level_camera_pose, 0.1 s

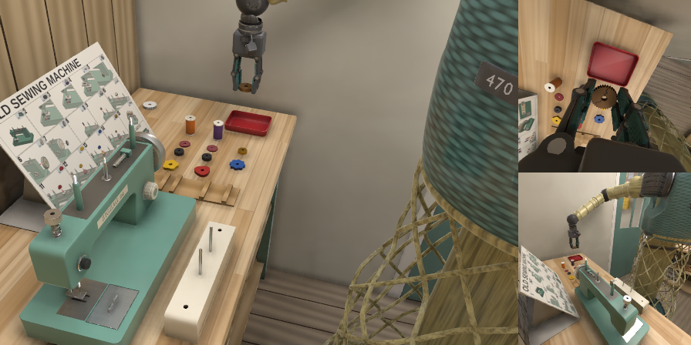R 10 538 1187, 0 100 0, 98 0 -21, 40. Base. Camera 694, 5 58 81, 100 -9 0
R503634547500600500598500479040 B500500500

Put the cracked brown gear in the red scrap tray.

R506640552500600500598500479032
